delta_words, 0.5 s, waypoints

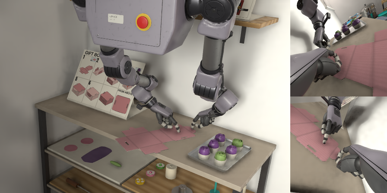R 308 750 1501, -1 100 1, -56 -2 83, 0, tips 33 78 94, 27 111 121, 5 40 64, -11 38 58, -27 36 55. L 135 767 1535, 18 98 -6, -94 19 27, 0, tips 33 -78 95, 27 -111 121, 5 -40 63, -11 -38 58, -27 -36 55. Base. Camera 764, 2 36 93, 100 -4 0

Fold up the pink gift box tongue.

R right 19 up 12 away 10 tipaway 0t500501500i500499500m500500500r500500500l500500501 L left 2 up 10 tipaway 1 tipleft 1t500499500i499507502m500500500r500501501l500500500 B500500500
